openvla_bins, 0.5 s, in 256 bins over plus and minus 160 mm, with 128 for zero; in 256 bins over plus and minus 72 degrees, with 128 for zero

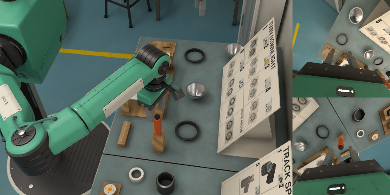R 30 43 1133, 6 67 74, -56 64 -53, 50. L 204 -337 1415, 6 67 74, 21 71 -67, 43. Base. Camera 1868, -6 -67 -74

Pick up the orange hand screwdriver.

133 154 155 128 128 128 88 128 128 128 128 128 128 99 128 128 128
